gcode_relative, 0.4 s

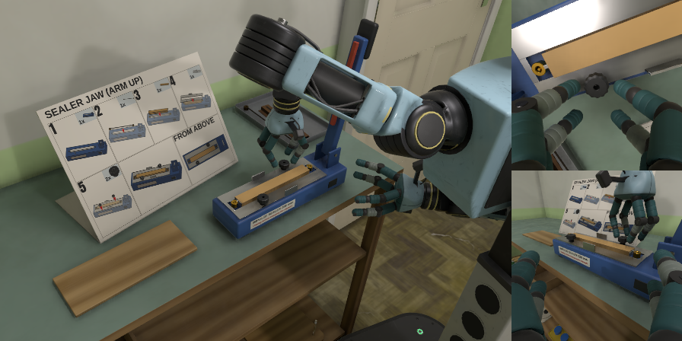R 206 196 92, 56 83 -2, 83 -56 1, 112, tips 19 -66 131, 19 66 131, -19 66 131, -19 -66 131. L 378 307 87, 0 0 -100, 8 100 0, 33, tips 19 24 131, 19 -24 131, -19 -23 131, -19 24 131. Base. Camera -430 750 757, 71 -33 -62, -39 -92 4

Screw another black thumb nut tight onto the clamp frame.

T2 G91 G1 X-2.3 Y8.5 Z0.6 A-0.1 B0.0 C23.9 S32.8
